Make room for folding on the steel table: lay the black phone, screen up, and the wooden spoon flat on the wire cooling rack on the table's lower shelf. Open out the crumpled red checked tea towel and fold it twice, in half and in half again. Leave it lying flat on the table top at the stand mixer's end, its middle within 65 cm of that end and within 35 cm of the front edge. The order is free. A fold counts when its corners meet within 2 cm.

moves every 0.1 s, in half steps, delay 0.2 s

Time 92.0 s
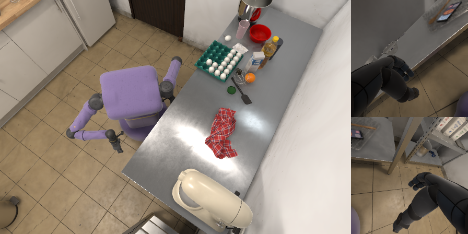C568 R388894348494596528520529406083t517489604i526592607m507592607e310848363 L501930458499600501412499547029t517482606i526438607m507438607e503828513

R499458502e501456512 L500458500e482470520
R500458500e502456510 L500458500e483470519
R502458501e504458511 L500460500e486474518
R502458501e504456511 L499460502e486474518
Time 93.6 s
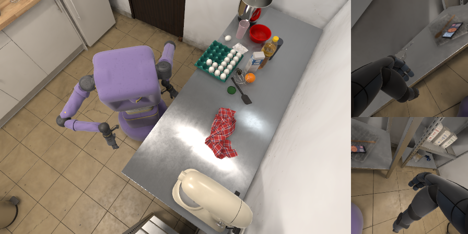C568 R388858348494596528520529406083t517489604i526592607m507592607e311810373 L501894458499600500412499547029t517482606i526438607m507438607e490802528

R499460502e503460508 L501462503e489476510
R499464502e505462509 L502464501e490478508
R502462501e505460509 L500462500e490476508
R501458503e505456509 L499458502e487472510
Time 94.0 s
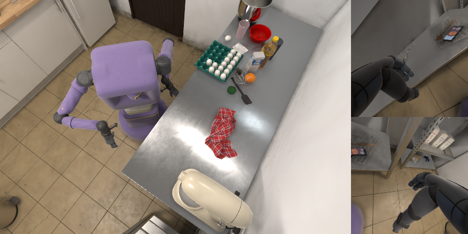C568 R387850348494596528520529406083t517489604i526592607m507592607e311801375 L501886458499600500412499547029t517482606i526438607m507438607e487796530

R499452502e503454508 L499454502e486470511
R499458502e503456508 L499458502e488474508
R500460500e504458506 L500460500e488474508
R499460502e504458506 L500460500e488474508
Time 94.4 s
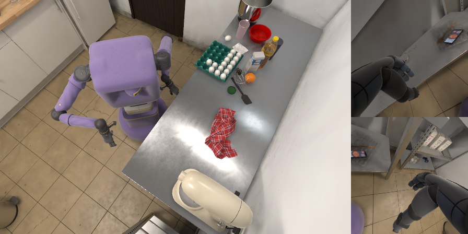C568 R387841348494596528520529406083t517489604i526592607m507592607e312791377 L501877458499600500412499547029t517482606i526438607m507438607e484790533

R499460502e504460506 L499460502e489474506
R501462503e504462506 L501462503e489474506
R501460503e504460506 L502462501e489474506
R500458500e504458506 L500460500e487472505
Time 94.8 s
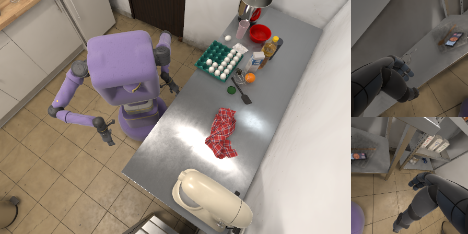C568 R388833348494596528520529406083t517489604i526592607m507592607e312782378 L501869458499600500412499547029t517482606i526438607m507438607e482784534

R500460500e504458506 L499458502e487472505
R499462502e504460506 L499460502e487472505
R499460502499500502500e504460506 L499460502e485472504
R499458502e504458506 L499460502e483472503
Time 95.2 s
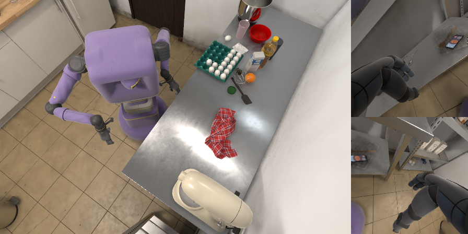C568 R388825348494596528520529406083t517489604i526592607m507592607e313773380 L501860458499600500412499547029t517482606i526438607m507438607e479778536

R499458502e504456506 L499460502e483472503
R499458502e502456505 L500458500e481470503
R502458501e502456505 L500458500e478470501
R502460501e504456506 L502460501e478470501
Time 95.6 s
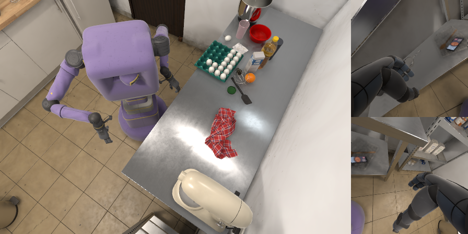C568 R387817348493596528520529406083t517489604i526592607m507592607e313764381 L501852458499600500412499547029t517482606i526438607m507438607e475772536

R501466503e504458506 L501466503e478472499
R499472502e502466505 L499472502e477478496
R499480502e501476503 L499480502e477486496
R499486502e502486501 L500486500e477492496
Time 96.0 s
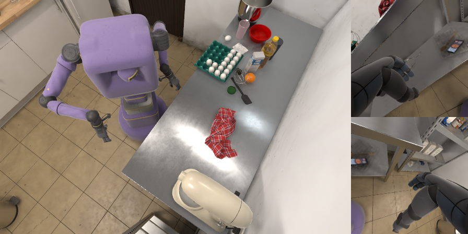C568 R388809348493596528520529406083t517489604i526592607m507592607e314755382 L501844458499600500412499547029t517482606i526438607m507438607e470766536

Le481496498
L499494502
hold
hold
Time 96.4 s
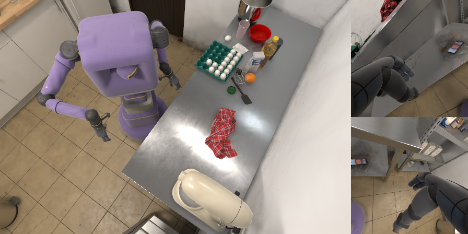C568 R387807348493596528520529406083t517489604i526592607m507592607e314754382 L501842458499600500412499547029t517482606i526438607m507438607e467765536

hold
R501494503 L501496503
R501484503e500486500 L501488503e524490504
R499470502e502470501 L501474503e549478509
R500458500e501458503 L499460502e558466508
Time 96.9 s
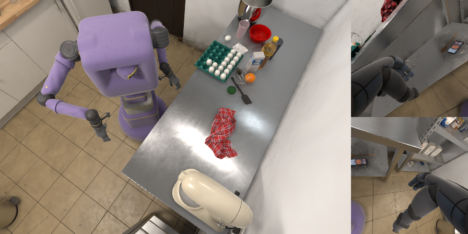C568 R387806348493596528520529406083t517489604i526592607m507592607e314753382 L501841458499600500412499547029t517482606i526438607m507438607e468764536

R501450503e501452503 L501450503e558460508
R501446503e502450501 L502446501e554458507
R499452502e501454503 L499454502e540462503
R499456502e501456503 L499458502e523464502
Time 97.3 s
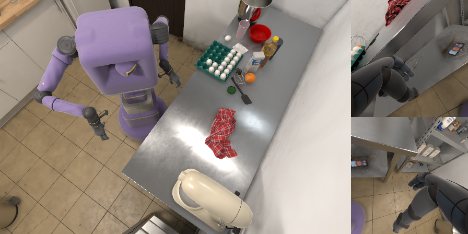C568 R388796348493596528520529406083t517489604i526592607m507592607e314743383 L501831458499600500412499547029t517482606i526438607m507438607e480755538

R501458503e501458503 L501458503e511466500
R499458502e501458503 L502458501e504466502
R499458502e501458503 L499458502e502466501
R499462502e501460503 L499462502e500466500
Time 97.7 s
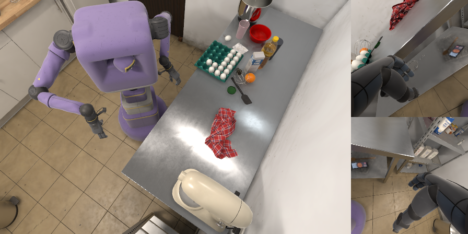C568 R388787348493596528520529406083t517489604i526592607m507592607e314733383 L501822458499600500412499547029t517482606i526438607m507438607e484747539

R501460503e503460503 L501460503e500466500
R501460503e501460503 L501460503e500466500
R499460502e502460501 L499460502e500466500
R499462502e501460503 L499462502e500466500
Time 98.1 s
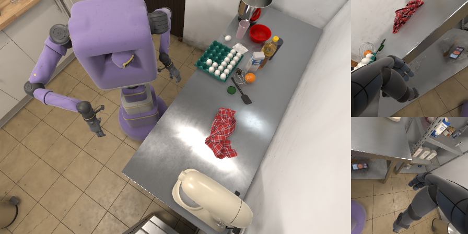C568 R388779348493596528520529406083t517489604i526592607m507592607e315724384 L501814458499600500412499547029t517482606i526438607m507438607e484740539

R499468502e503462503 L499468502e499468497
R501480503e504472502 L501482503502500501500e500478496
Le499492497
hold
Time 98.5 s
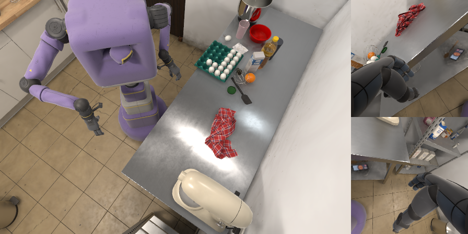C568 R388773348493596528520529406083t517489604i526592607m507592607e315717384 L501808458499600501412499547029t517482606i526438607m507438607e484733539

R499498502
R499496502500500500500
hold
L507490494t500507500i500493500m500493500
L520478480498500499500
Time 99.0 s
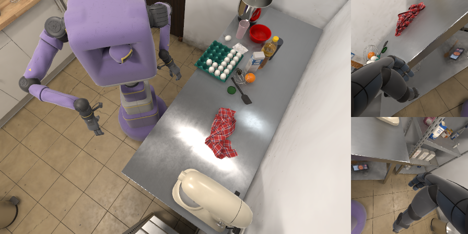C568 R388773348493596528520529406083t517489604i526592607m507592607e315717384 L501808458499600501412498547029t517482606i526438607m507438607e484733539

L536462464
L549450450499498497500e549526474
L562442440
R499496502 L568442441499500497500
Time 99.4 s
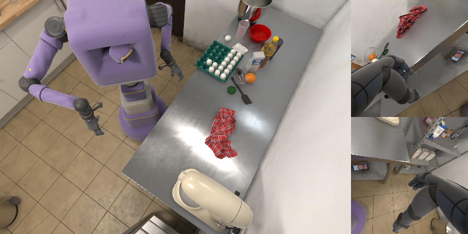C568 R388773348493596528520529406083t517489604i526592607m507592607e315717384 L506803452499600500412499547042t517488606i526431607m507431607e490736535

L574442448497502497500
L580444455497502497500
L584446459497500497500e573498465
L585446461498500495500e571492464
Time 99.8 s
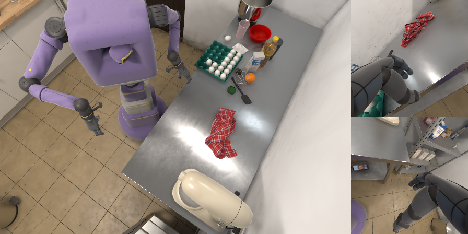C568 R388773348493596528520529406083t517489604i526592607m507592607e315717384 L521791440501600499412501547043t517489606i526431607m507431607e504741527

L585446461498502495500e567488464
L583448461497502497500e563486462
L586450460497502497500e561484462
L588450460498502495500e557482460
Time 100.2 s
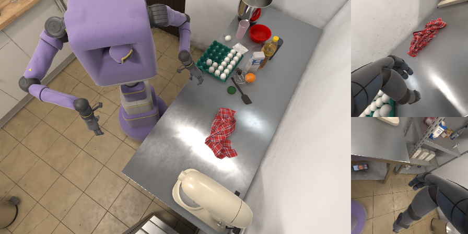C568 R388773348493596528520529406083t517489604i526592607m507592607e315717384 L539780431504600498413505549043t517489606i526431607m507431607e519738519

L588452460498502495500e556480459
L588456460497502497500
L590460461
L591460462499502497500
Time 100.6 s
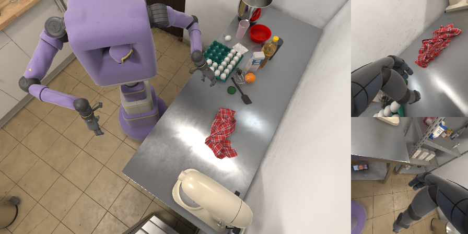C568 R388773348493596528520529406083t517489604i526592607m507592607e315717384 L558770422507600496414508550043t517489606i526431607m507431607e531734510

L591462462499504497500
L590462461e547460453
L590462461497502497500e545454452
L590462461497502497500
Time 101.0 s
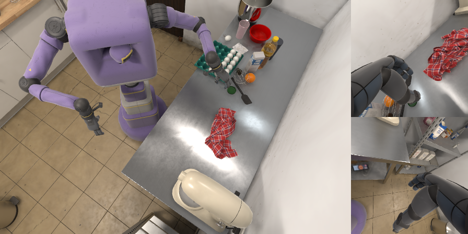C568 R388773348493596528520529406083t517489604i526592607m507592607e315717384 L578763413507600495415509552043t517489606i526431607m507431607e541727500

L580466468499502497500
L567468473499502497500
L545478483
L518488495
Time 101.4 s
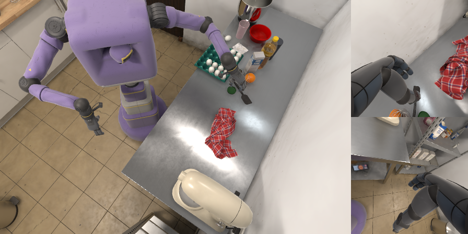C568 R388773348493596528520529406083t517489604i526592607m507592607e315717384 L597756404508600495416510553043t517489606i526431607m507431607e549718490

hold
L497496503
hold
hold
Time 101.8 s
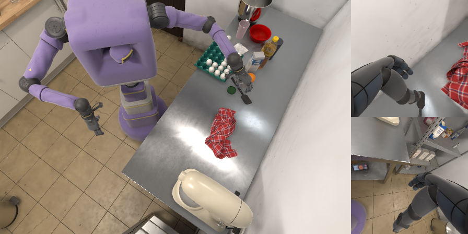C568 R388773348493596528520529406083t517489604i526592607m507592607e315717384 L601754403509599494416511554043t517489606i526431607m507431607e549716488

hold
L497496503
L494494504
hold
L496496505
hold
